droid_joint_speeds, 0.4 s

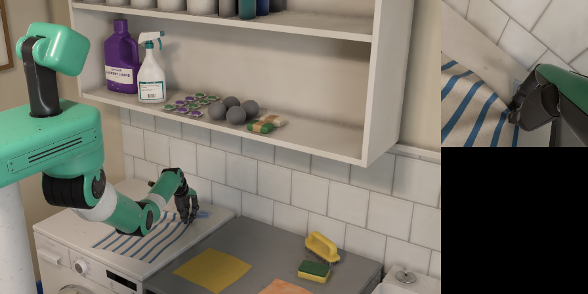R joints -23 44 46 -9 -54 16, 829 310 21, 0 0 -100, 98 18 0, 0, tips 20 49 153, 30 65 155, 4 59 154. Camera -658 -972 1124, 74 55 -38, 59 -81 -1

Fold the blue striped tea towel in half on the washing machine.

[-0.01, -0.14, 0.51, 0.01, -0.34, -0.05, 1.00, 0.000, 0.000, 0.000, 0.000, 0.000, 0.000, 0.000, 0.000, 0.000]
